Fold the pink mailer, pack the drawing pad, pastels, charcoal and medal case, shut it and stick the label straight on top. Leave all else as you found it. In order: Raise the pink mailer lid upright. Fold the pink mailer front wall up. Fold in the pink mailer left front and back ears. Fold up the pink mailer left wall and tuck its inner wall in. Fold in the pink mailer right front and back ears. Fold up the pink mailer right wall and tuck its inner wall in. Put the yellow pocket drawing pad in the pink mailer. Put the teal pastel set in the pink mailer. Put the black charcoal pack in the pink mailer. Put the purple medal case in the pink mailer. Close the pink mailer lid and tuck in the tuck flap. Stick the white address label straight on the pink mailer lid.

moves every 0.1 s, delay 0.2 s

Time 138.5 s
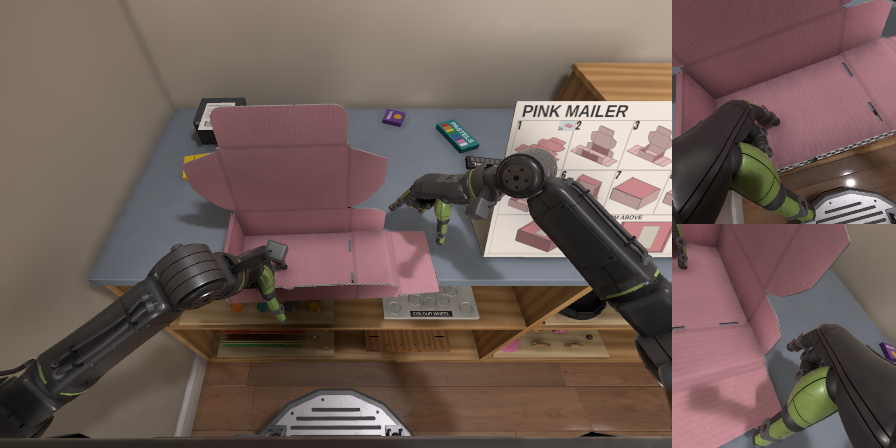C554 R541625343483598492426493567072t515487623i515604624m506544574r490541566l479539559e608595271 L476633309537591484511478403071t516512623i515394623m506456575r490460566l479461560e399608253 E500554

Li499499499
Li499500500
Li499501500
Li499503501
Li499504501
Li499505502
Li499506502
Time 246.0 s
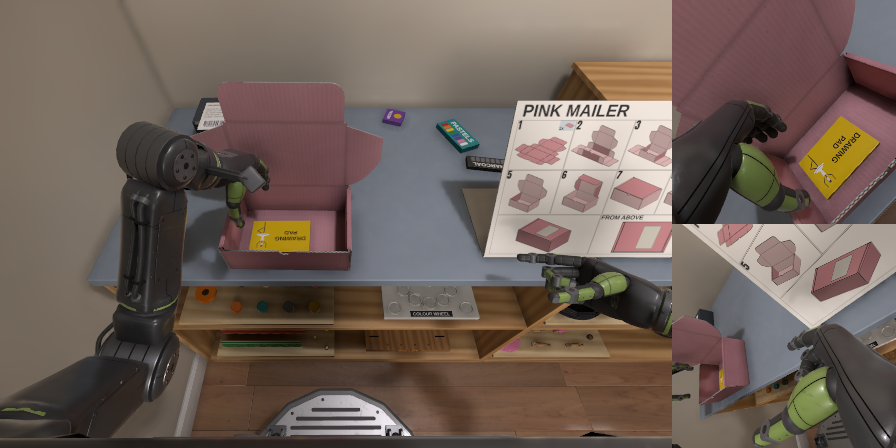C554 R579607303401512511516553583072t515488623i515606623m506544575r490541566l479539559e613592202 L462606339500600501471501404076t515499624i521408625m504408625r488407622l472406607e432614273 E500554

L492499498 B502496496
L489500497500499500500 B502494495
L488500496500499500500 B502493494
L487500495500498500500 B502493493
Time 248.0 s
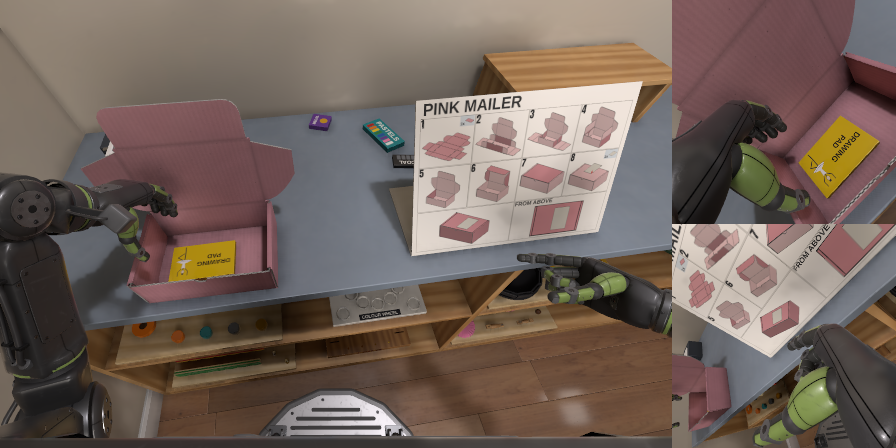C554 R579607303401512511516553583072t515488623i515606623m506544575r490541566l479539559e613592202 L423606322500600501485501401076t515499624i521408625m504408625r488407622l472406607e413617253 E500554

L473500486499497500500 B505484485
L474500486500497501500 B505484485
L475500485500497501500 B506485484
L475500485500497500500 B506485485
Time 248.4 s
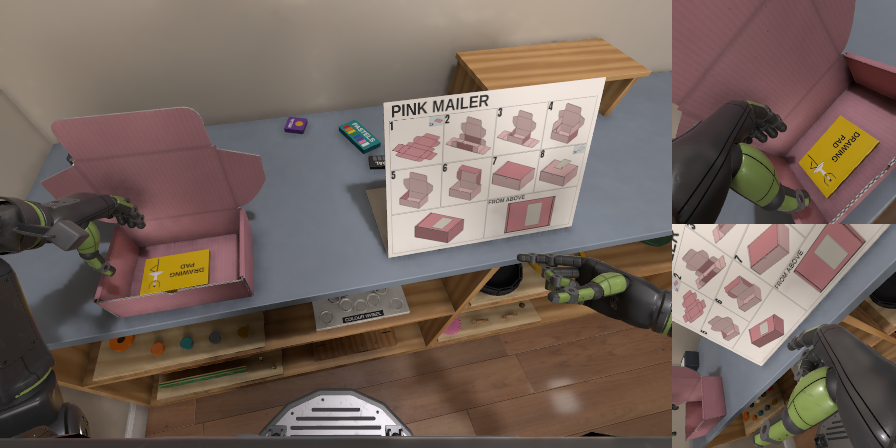C554 R579607303401512511516553583072t515488623i515606623m506544575r490541566l479539559e612592202 L412606315500600501490501400076t515499624i521408625m504408625r488407622l472406607e409616246 E500554

L475500486499497500500e497500490 B505485485
L476500485499497500500 B505485486
L477500485500497500500 B505485486
L478500486500497500500 B505486486
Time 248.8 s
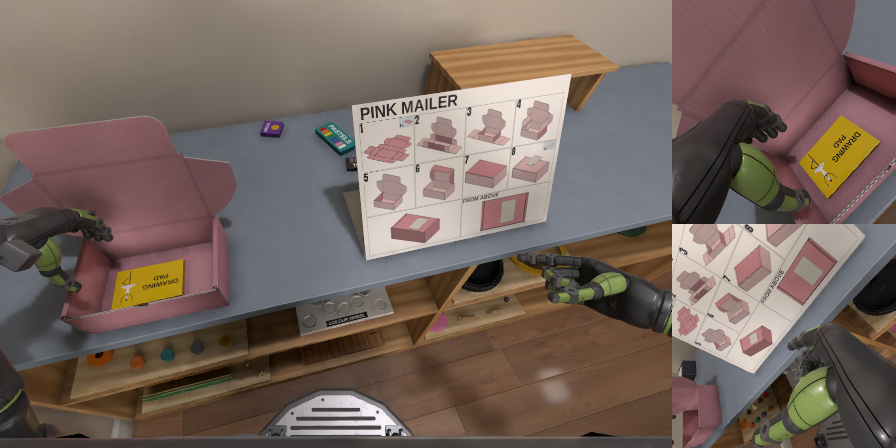C554 R580607303401512511516553583072t515488623i515606623m506544575r490541566l479539559e613592202 L401606308500600501495501400076t515499624i521408625m504408625r488407622l472406607e408616240 E500554

L479499487500497500500 B504487487
L480500487 B504487488
L481500487499498500500 B504487488
L483500488499497500500 B504488488
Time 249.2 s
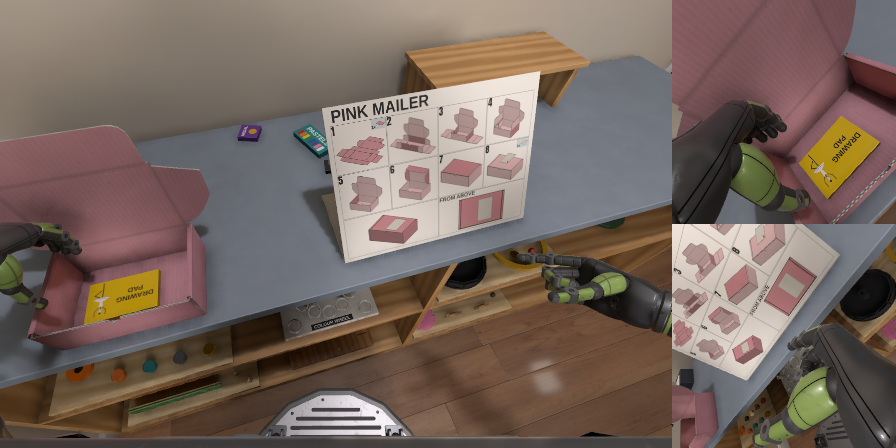C554 R579607303401512511516553583072t515488623i515606623m506544575r490541566l479539559e613592202 L392606302500600501499501400076t515499624i521408625m504408625r488407622l472406607e406616235 E500554

R500500501 L484500489 B504489489
L485500489500498501500 B504490491
L486500490 B504491492
L487500491500498500500 B503492492
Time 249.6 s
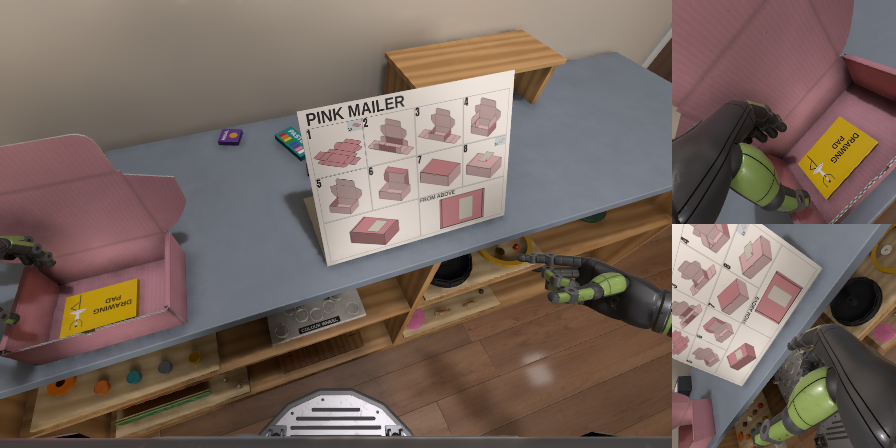C554 R579607303401512511516553583072t515488623i515606623m506544575r490541566l479539559e613592202 L384606296500600501502501400076t515499624i521408625m504408625r488407622l472406607e405615232 E500554

L489500493 B502493492
L490500493500499500500 B502494494
L492500494 B502495495
L493500496499499500500 B502495496
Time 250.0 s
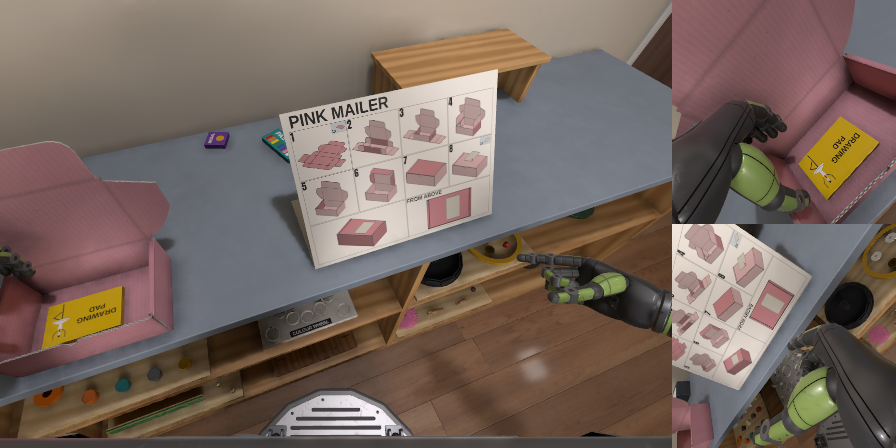C554 R579607303401512511516553583072t515488623i515606623m506544575r490541566l479539559e613592202 L379606292500600501505501400076t515499624i521408625m504408625r488407622l472406607e405615229 E500554

L495500497 B501496496
L497499498500499500500
L498500499 B501499499
L498500499
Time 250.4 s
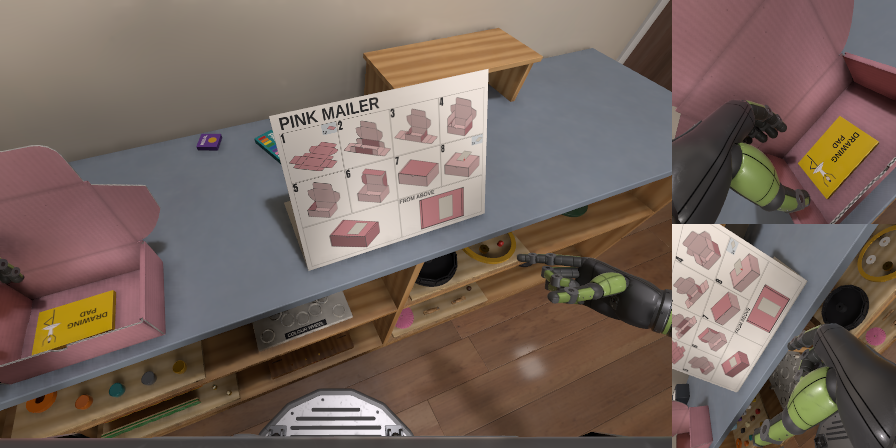C554 R579607303401512511516553583072t515488623i515606623m506544575r490541566l479539559e613592202 L376606290500600501506501400076t515499624i521408625m504408625r488407622l472406607e404614228 E500554

L498500500 B500499499
L498500499 B501499498
L497500496500499500500 B502498497
L495500495 B503497496
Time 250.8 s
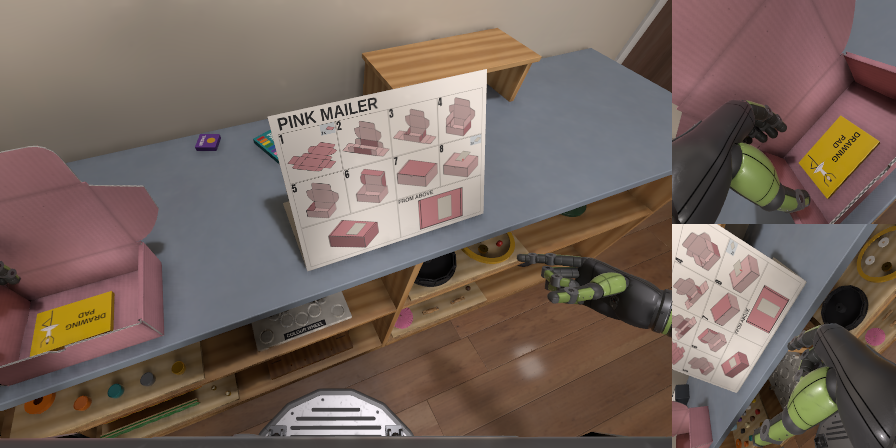C554 R580607303401513511516553583072t515488623i515606623m506544575r490541566l479539559e613592202 L376606289500600501506501400076t515499624i521408625m504408625r488407622l472406607e405614228 E500554

L494499494 B503496495
L493499492499499500500 B504495495
L492500490499498500500 B505494494
L491500488500498500500 B506494492
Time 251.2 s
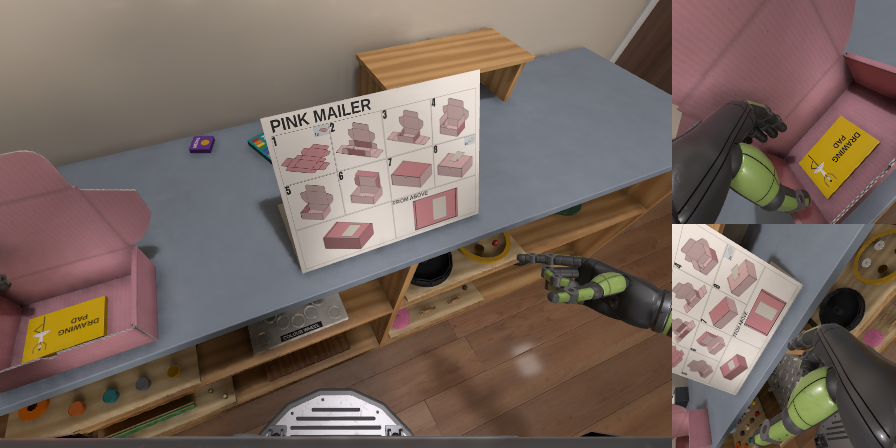C554 R580607304401513511516553583072t515488623i515606623m506544575r490541566l479539559e613592202 L373606286500600501507501400076t515499624i521408625m504408625r488407622l472406607e405614226 E500554

L490500487e501501497 B506493491
L488500486500498500500 B506492491
L488499485 B507492490
L488499483499498500500 B508491490
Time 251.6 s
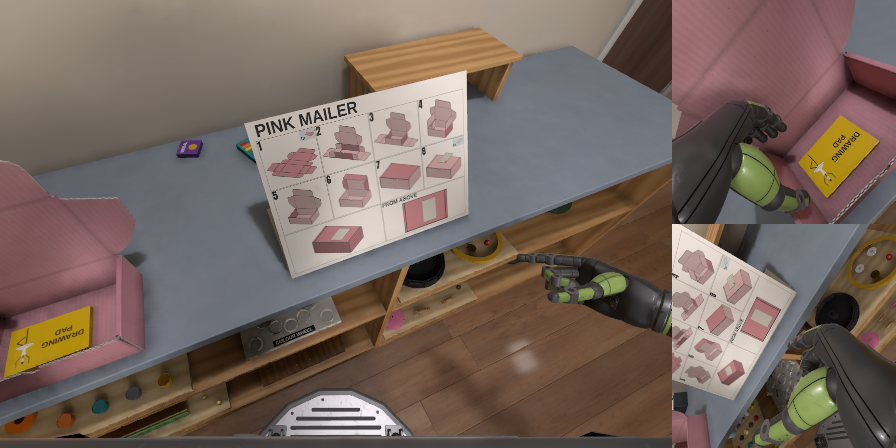C554 R580607304401513511516553583072t515488623i515606623m506544575r490541566l479539559e613592202 L369606281500600501510501401076t515499624i521408625m504408625r488407622l472406607e404614224 E500554

L486500483499497500500 B508490489
L486500481 B508490488
L486499479500498501500 B509490487
L485499479500497501500 B510489487
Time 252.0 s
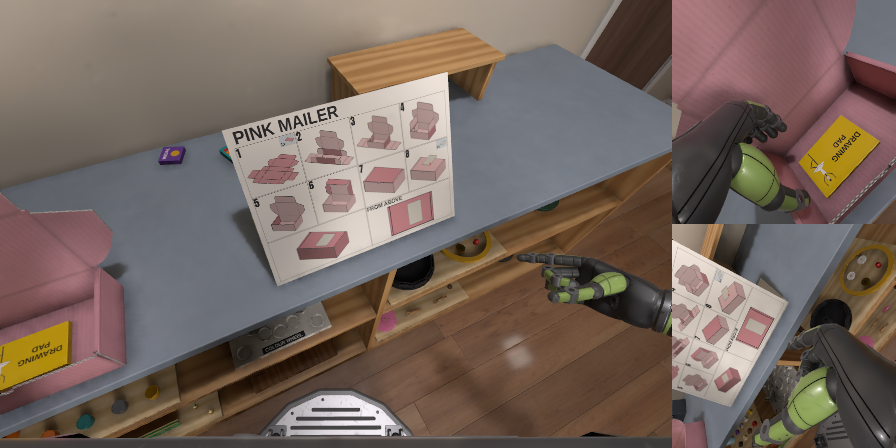C554 R580607304401513511516553583072t515488623i515606623m506544575r490541566l479539559e613592202 L363606273500600501514501401076t515499624i521408625m504408625r488407622l472406607e404613221 E500554

L484500478500497500500 B510488486
L484499477499497500500 B510488486
L485499476499497500500 B510488486
L484500475500497500500 B510488485
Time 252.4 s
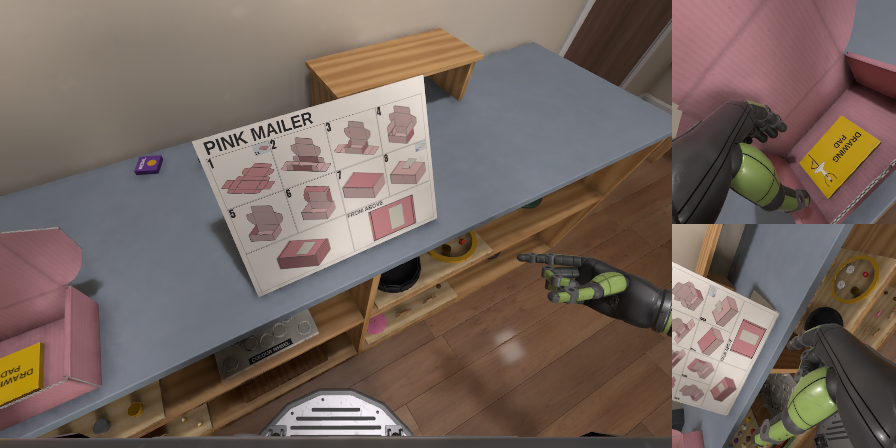C554 R580607304401513511516553583072t515488623i515606623m506544575r490541566l479539559e613592202 L356606262500600501518501402076t515499624i521408625m504408625r488407622l472406607e403612217 E500554

L484500475500497500500 B510487485
L485499475499497500500 B511487485
L486499474499497501500 B511487485
L485499474500497501500 B511487484
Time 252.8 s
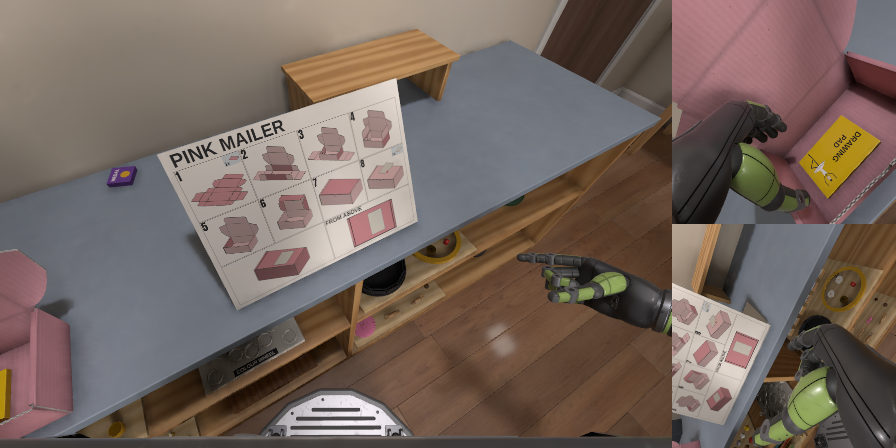C554 R580607304401513511516553583072t515488623i515606623m506544575r490541566l479539559e613592203 L349606251500600501522501402076t515499624i521408625m504408625r488407622l472406607e402609212 E500554

L485499474500497500500 B511487485
L486499473499497500500 B511488485
L487499474499497500500e496494493 B510488485
L486500474500497500500 B510487485
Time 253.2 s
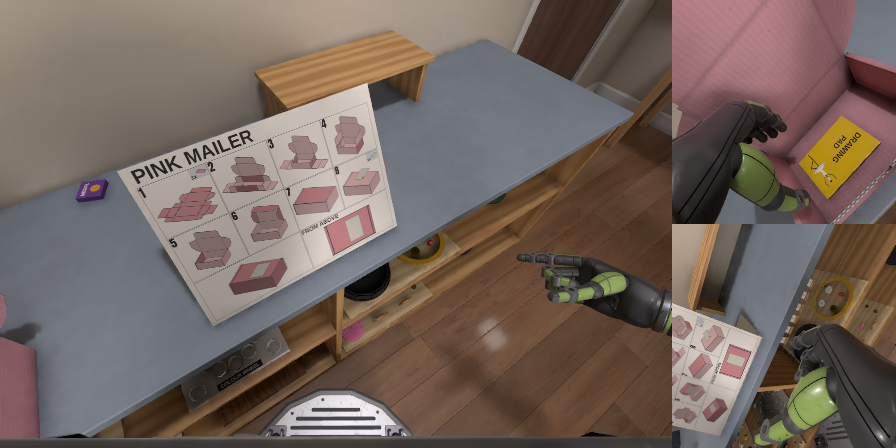C554 R580607304401512511516553583072t515488623i515606623m506544575r490541566l479539559e613592203 L343606239500600501527501404076t515499624i521408625m504408625r488407622l472406607e400607207 E500554

L488500475500497500500 B510488486
L489499475499497501500 B510488486
L488499476499497501500 B510488486
L489499476499497500500 B510489487
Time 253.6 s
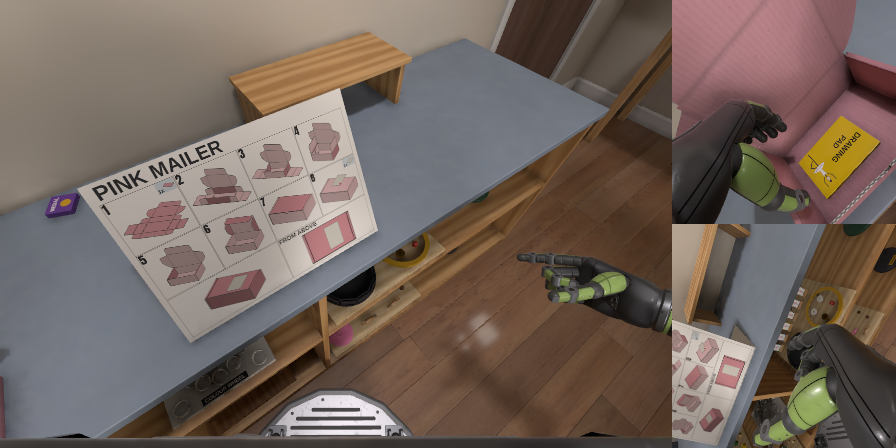C554 R580607304401512511516553583072t515488623i515606623m506544575r490541566l479539559e613592203 L337606227500600501531501405076t515499624i521408625m504408625r488407622l472406607e399603204 E500554

L490499477500497500500 B509490487
L491499479500498500500 B508490488
L492499479499498500500 B508490489
L493499480499498500500 B508491489
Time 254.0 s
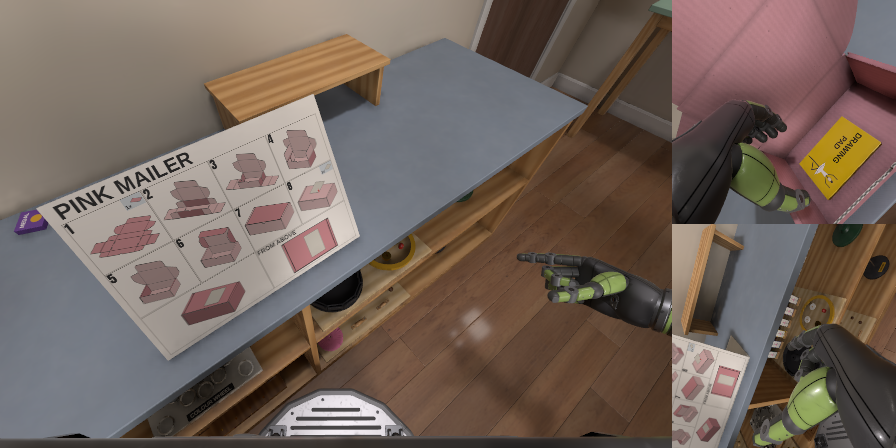C554 R580607304401513511516553583072t515488623i515606623m506544575r490541566l479539559e613592203 L332606216500600501535501406076t515499624i521408625m504408625r488407622l472406607e397599199 E500554

L493499483500498501500 B507492490
L493499484500498501500 B507492491
L494500485499498500500 B506493492
L496499487 B505494492
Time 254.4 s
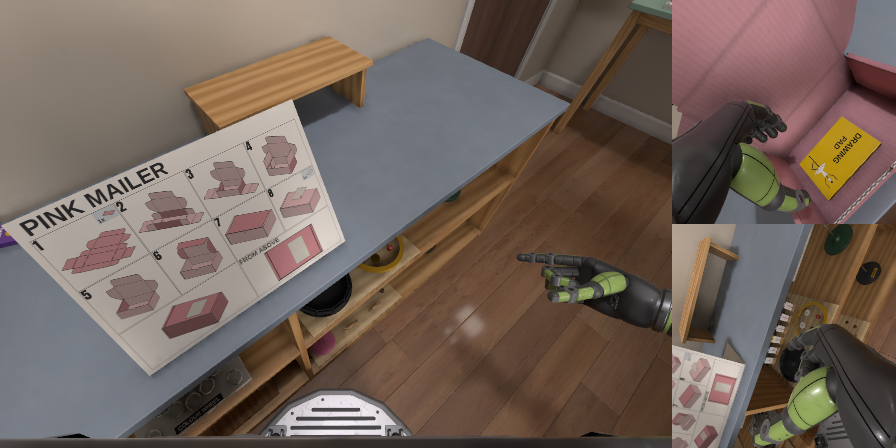C554 R580607304401512511516553583072t515488623i515606623m506544575r490541566l479539559e613592203 L329606207499600501538501407076t515499624i521408625m504408625r488407622l472406607e396596196 E500554

L496499488500499500500 B505495493
L496499490 B504495494
L497499493500499500500 B503496496
L498499494 B503497496
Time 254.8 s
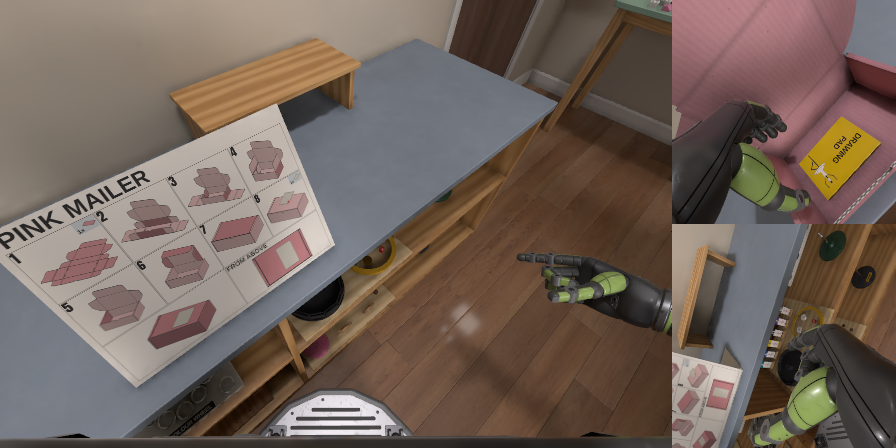C554 R580607304401513511516553583072t515488623i515606623m506544575r490541566l479539559e613592203 L327606201500600501540501408076t515499624i521408625m504408625r488407622l472406607e396593193 E500554

L499499495 B502498497
L499499498 B501498498
hold
hold
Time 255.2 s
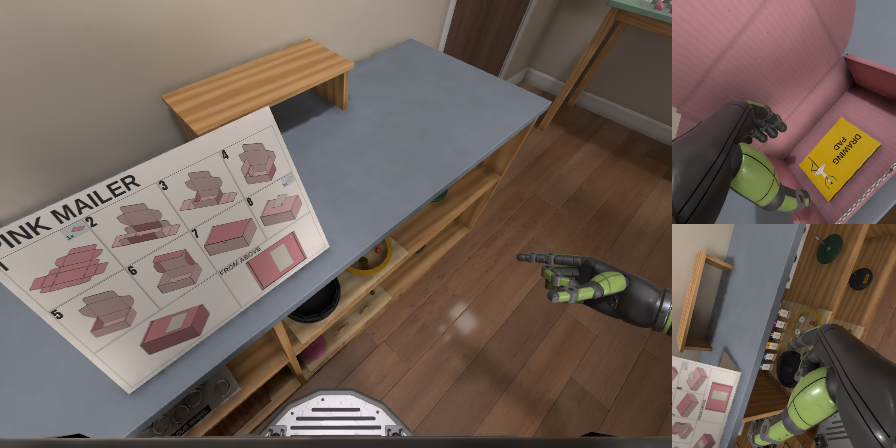C554 R580607304401513511516553583072t515488623i515606623m506544575r490541566l479539559e614592203 L326606198500600501540501409076t515499624i521408625m504408625r488407622l472406607e395591192 E500554

L500499501499499500500
hold
L501500501500500500500
hold
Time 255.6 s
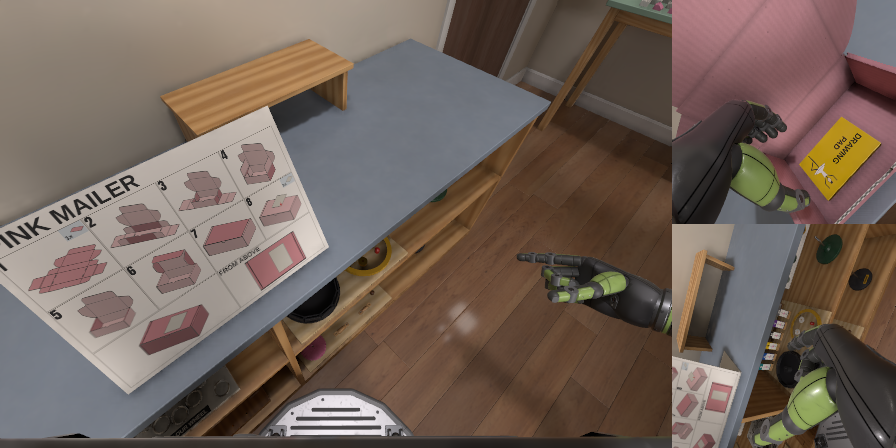C554 R580607304401513511516553583072t515488623i515606623m506544575r490541566l479539559e614592203 L326606198500600500541500409076t515499624i521408625m504408625r488407622l472406607e395591192 E500554

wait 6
E501501
E511500
E534497
E565494
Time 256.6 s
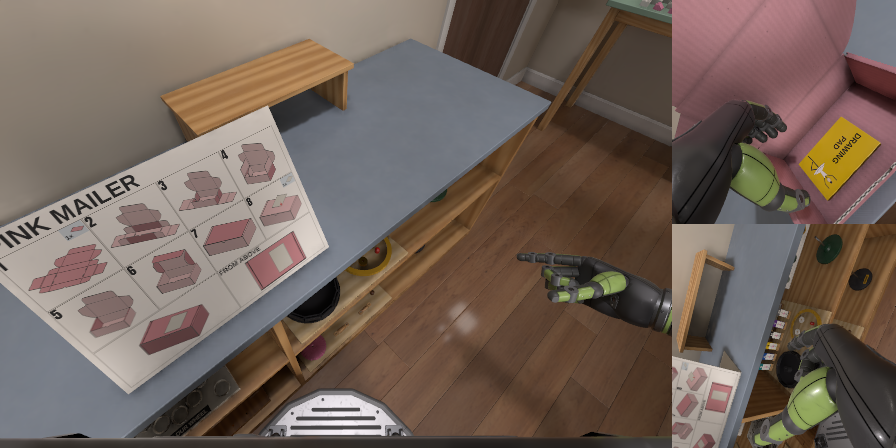C554 R580607304401513511516553583072t515488623i515606623m506544575r490541566l479539559e614592203 L326606198500600501541501409076t515499624i521408625m504408625r488407622l472406607e395591193 E500554

E597491
E623489
E640487
E644487
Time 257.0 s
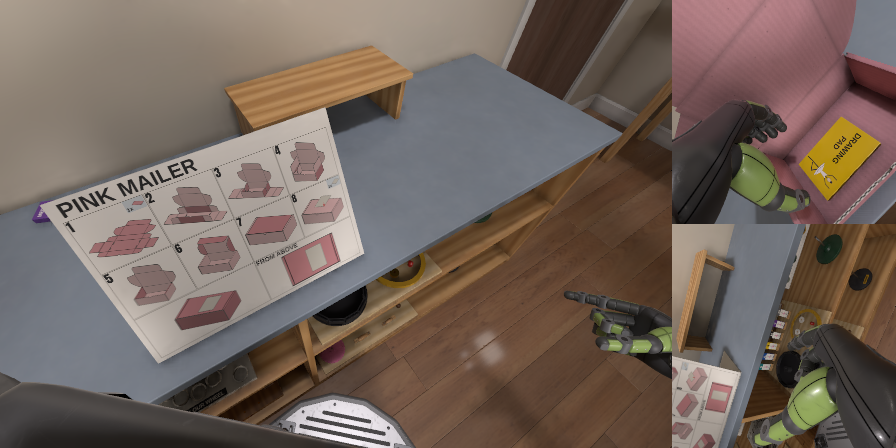C553 R595607284407513533535553577072t515488623i515606623m506544575r490541566l479539559e605592177 L323607239500600501519501402076t515499624i521408625m504408625r488407622l472406607e390591218 E513553

E636488
E616490
E586492
E551495
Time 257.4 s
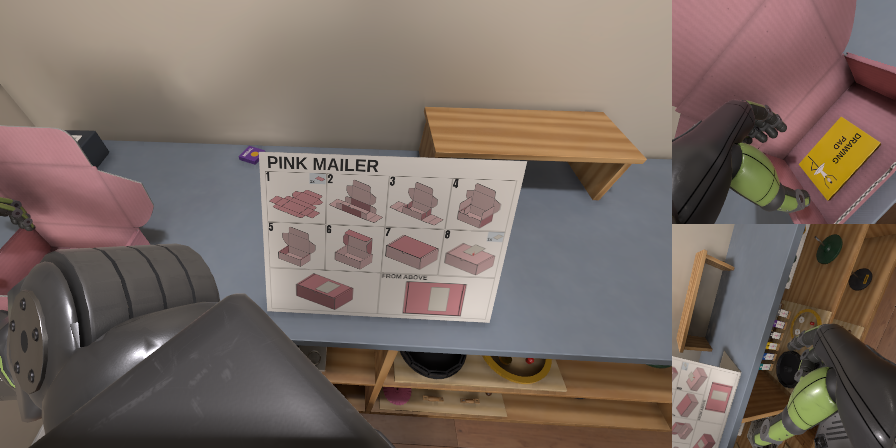C550 R610608219443513581573553543072t515488623i515606623m506544575r490541566l479539559e557593126 L362608339500600501459501409076t515499624i521408625m504408625r488407622l472406607e404592283 E548550

hold
hold
hold
hold
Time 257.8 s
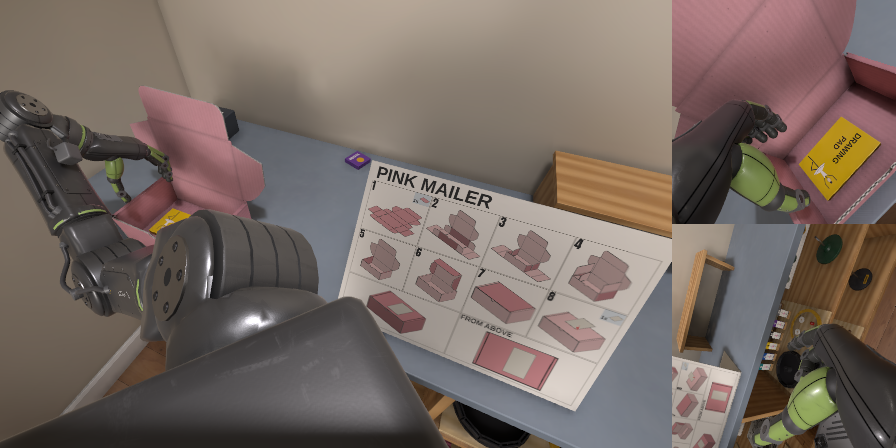C548 R602609187469513594582553520072t515488623i515606623m506544575r490541566l479539559e525594114 L401609374501600500434501425076t515499624i521408625m504408625r488407622l472406607e425593309 E565548

hold
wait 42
L519500486500505500500e498509482
L537500471500509500500e496516463
L544501466500511500500e495514456
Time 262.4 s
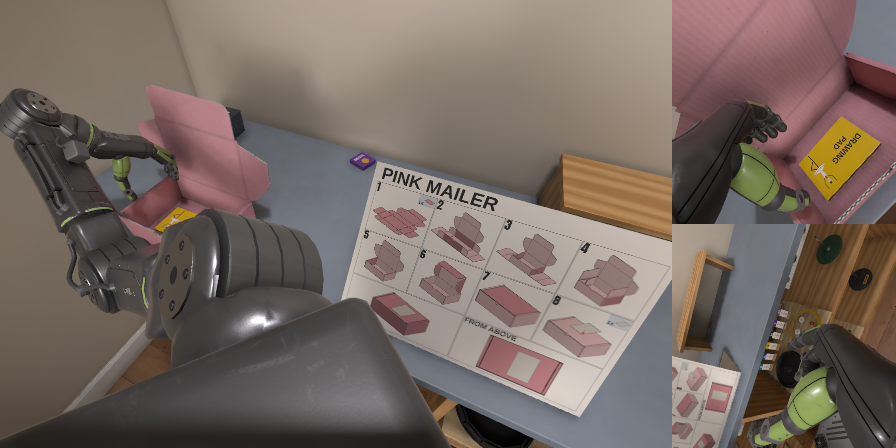C548 R602609186470513595583553519072t515488623i515606623m506544575r490541566l479539559e524594114 L404609375501600501432501426076t515499624i521408625m504408625r488407622l472406607e426593309 E566548

L544502467500511500500e494507456
L544502467500511500500e492501456
L545502467500512499500e493498458
L546503467499512498500e500503466
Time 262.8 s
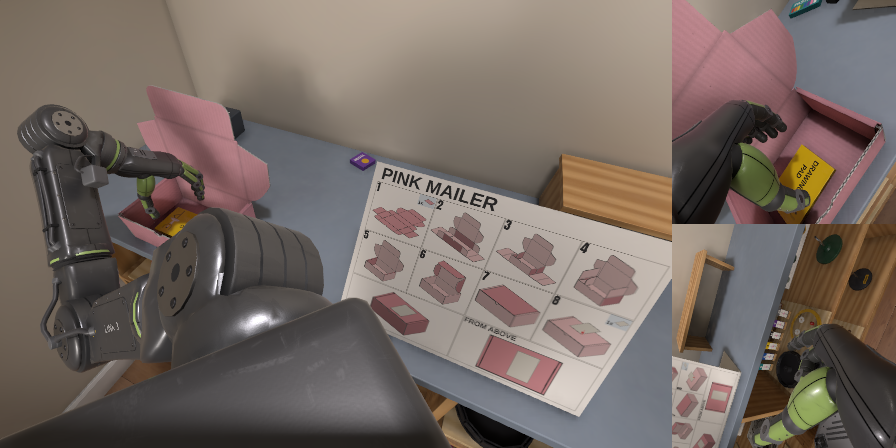C548 R602609186470513595583553519072t515488623i515606623m506544575r490541566l479539559e523594114 L422610361499600501421500438076t515499624i521408625m504408625r488407622l472406607e424599292 E566548

L546503467499511499500
L546502470500511499500
L547502474500511499500
L550503484499511499500e501500492
